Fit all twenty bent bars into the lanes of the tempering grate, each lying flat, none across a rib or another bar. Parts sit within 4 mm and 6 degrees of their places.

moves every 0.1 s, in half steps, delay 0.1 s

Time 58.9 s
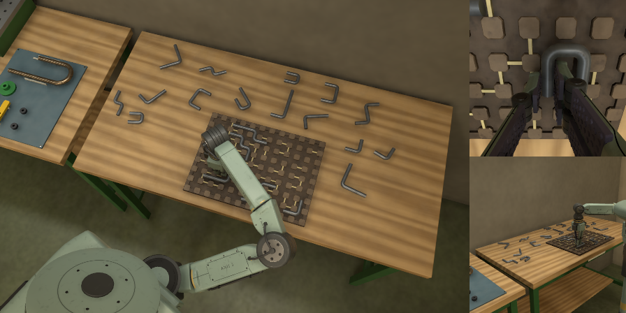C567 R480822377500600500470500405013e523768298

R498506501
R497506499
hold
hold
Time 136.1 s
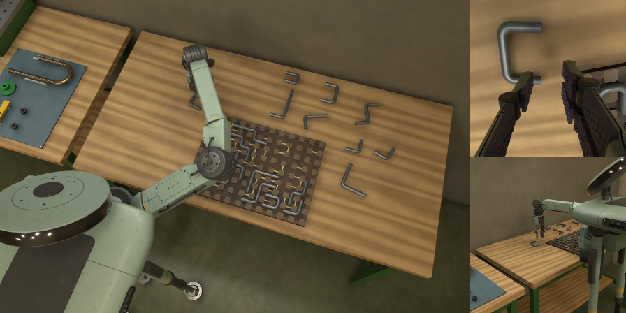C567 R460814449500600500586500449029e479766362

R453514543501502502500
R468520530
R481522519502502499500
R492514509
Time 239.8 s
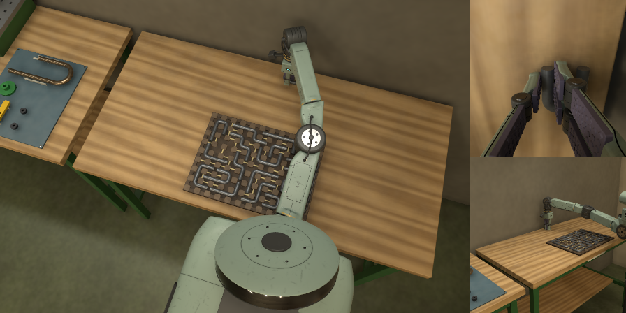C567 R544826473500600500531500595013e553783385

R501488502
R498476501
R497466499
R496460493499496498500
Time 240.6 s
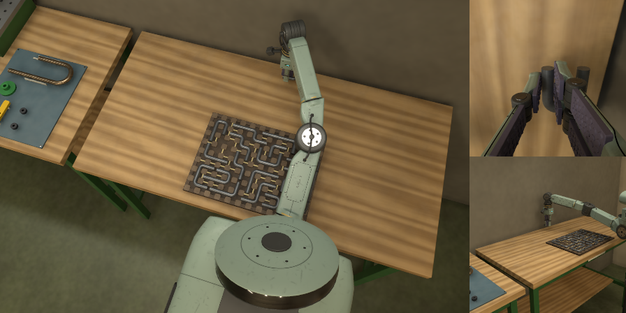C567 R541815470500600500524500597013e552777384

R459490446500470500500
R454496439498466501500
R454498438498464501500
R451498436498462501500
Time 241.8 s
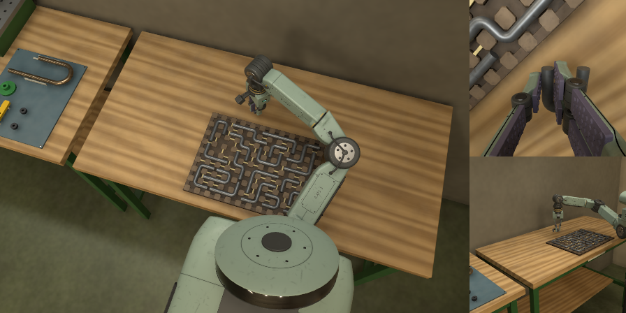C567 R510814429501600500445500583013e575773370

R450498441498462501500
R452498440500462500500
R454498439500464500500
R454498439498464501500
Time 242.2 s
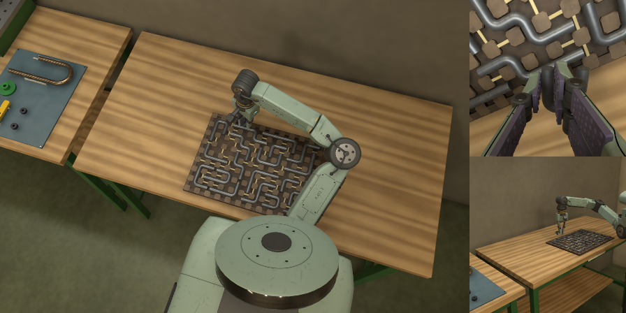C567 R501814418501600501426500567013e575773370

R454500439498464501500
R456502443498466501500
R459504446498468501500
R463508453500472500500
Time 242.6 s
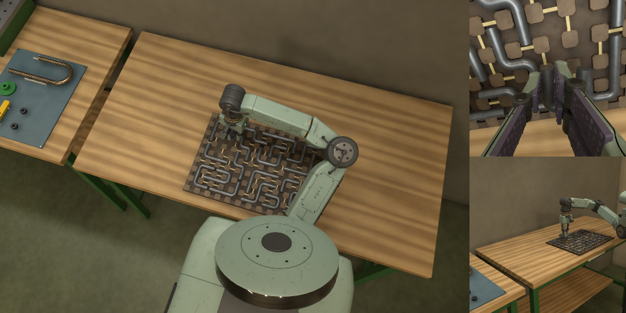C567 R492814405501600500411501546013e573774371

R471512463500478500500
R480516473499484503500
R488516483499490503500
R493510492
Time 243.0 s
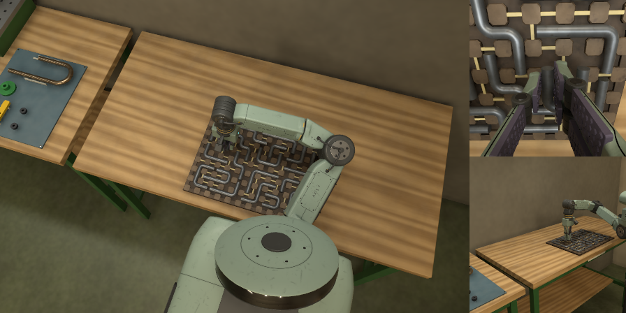C567 R486817397500600500405500531013e571775373

hold
hold
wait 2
R500500500
R499504498
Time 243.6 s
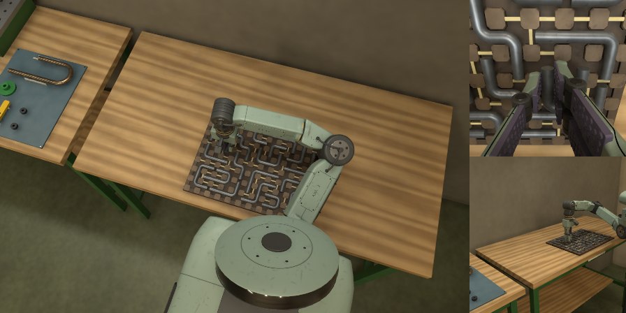C567 R485818397500600500405500531013e571776374

R499506496
R499508496
R501508497
R501508497
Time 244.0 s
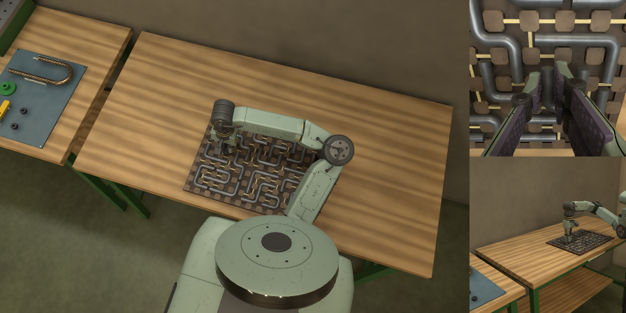C567 R485820396500600500405500530013e571777374

R499508498
R497508499
R499506498
R500508500502498499500
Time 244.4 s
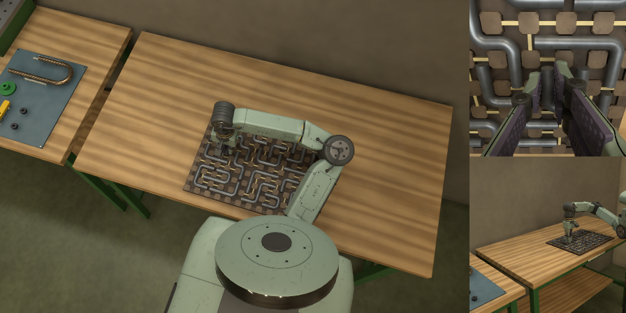C567 R485822396500600500405500531013e571778374

R500508500
R500506500500500500500
R500504500
hold
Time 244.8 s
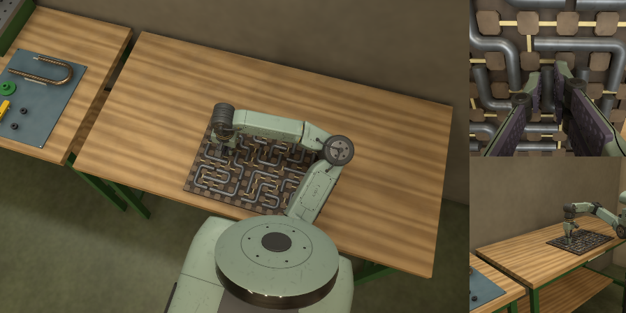C567 R485824396500600500405500530013e571778374

hold
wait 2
R500500500500500500514
R500500500500500500508
hold
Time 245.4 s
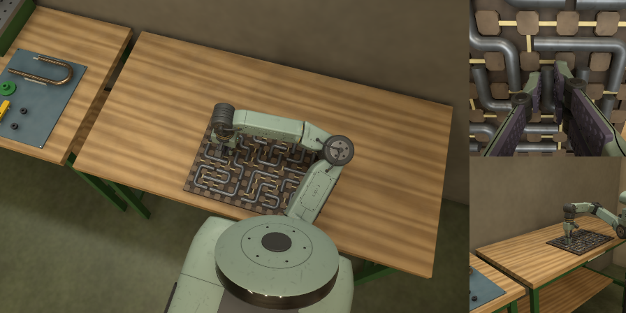C567 R485824396500600500405500530018e571778374

hold
hold
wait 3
R500494500
R500486500
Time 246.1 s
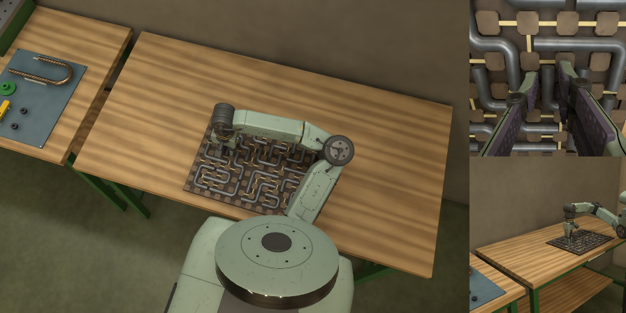C567 R485823396500600500405500530021e571778374

R499474498
R502464499
R510462499500502500500
R523466499500504500500
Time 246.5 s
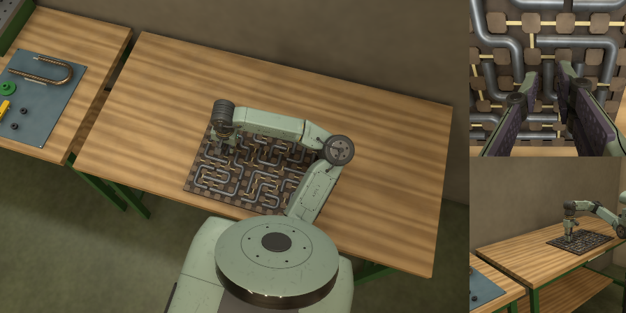C567 R485817396500600500405500530021e571776374

R539470495500508500500
R552474491500512500512
R568480488500516500500
R582486485500520500523e561494442
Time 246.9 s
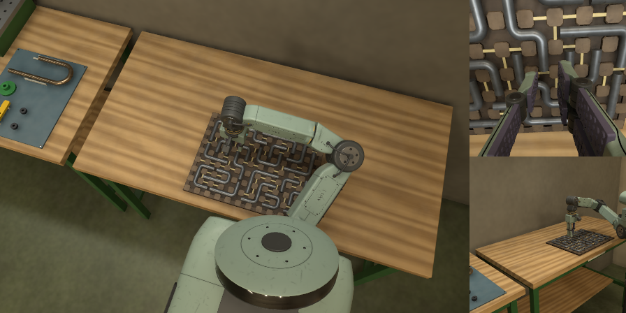C567 R495811394500600500407500537026e577774369

R592488484499522498500e567474418
R597486482499522498519e565476411
R599486481498522501500
R598490484498522501520
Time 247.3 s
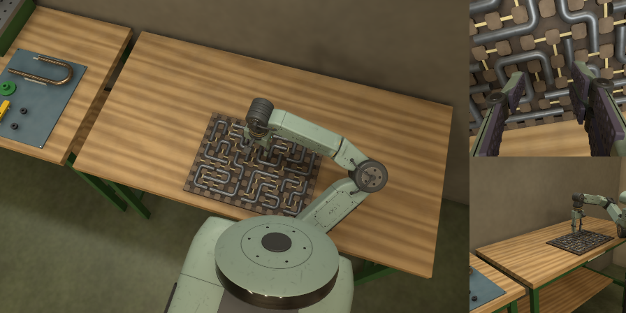C567 R515808390500600501414500552055e591770352

R596492485499522498500e545494413
R595492483499524498519e536478401
R597492482499522498500
R600490483499522498518e528504415
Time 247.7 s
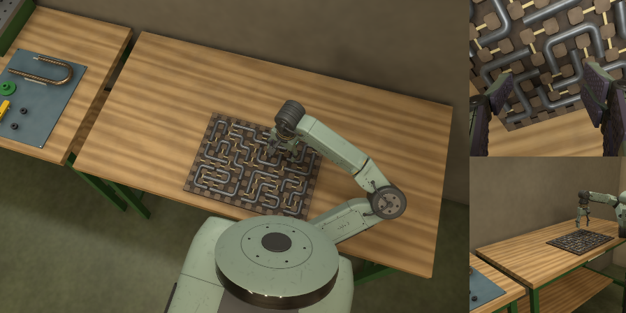C567 R536806387500600500425500566081e601770333

R598490484500522500500e517484408
R594490483500522500519e511482414
R596490485499524498500
R599490486499524498520
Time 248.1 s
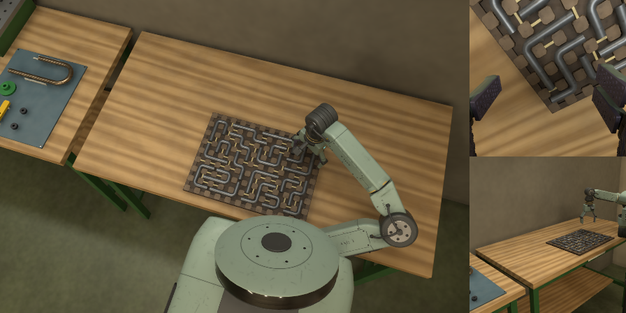C567 R558804383500600501437499577104e606769313

R599492486497522499500e500492437
R596492485499522498500e491474436
R594488485499522498500
R599486488499522498500
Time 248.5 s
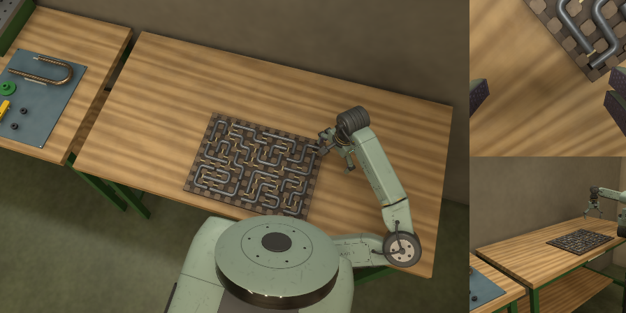C567 R579802380500600500451500587120e607768300

R599490488500522500500
R592492486501522497500e497500472
R573492486501518497500
R558492489499514498500
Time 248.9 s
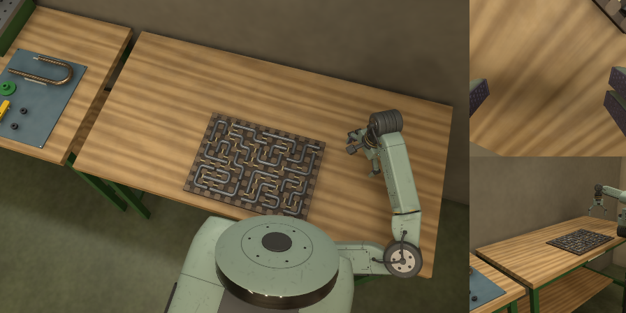C567 R599800377500600500466500594120e606769292

R540494495499510498500
R527496497499506498500
R514498497
hold
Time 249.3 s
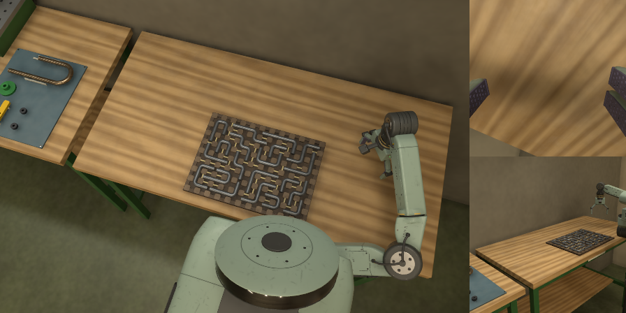C567 R607798375500600500472500596120e606769291

hold
hold
hold
hold
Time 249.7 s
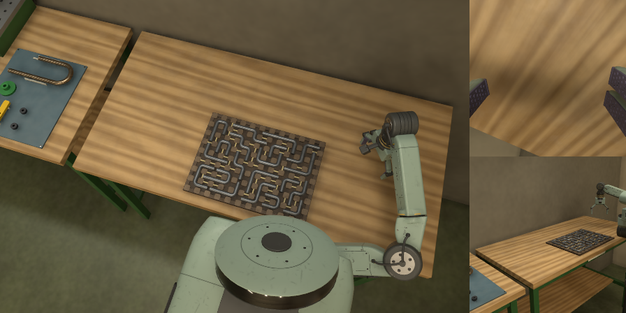C567 R607798375500600500472500596120e606769291

hold
hold
hold
hold
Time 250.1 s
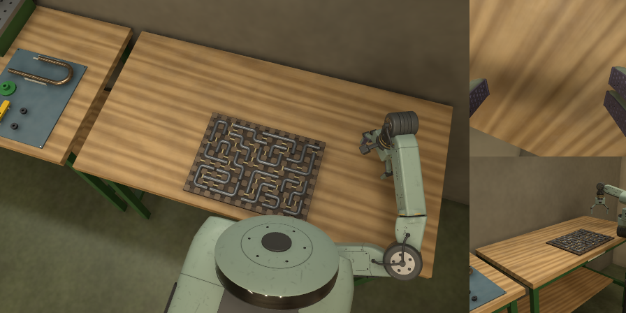C567 R607798375500600500472500596120e606769291

done
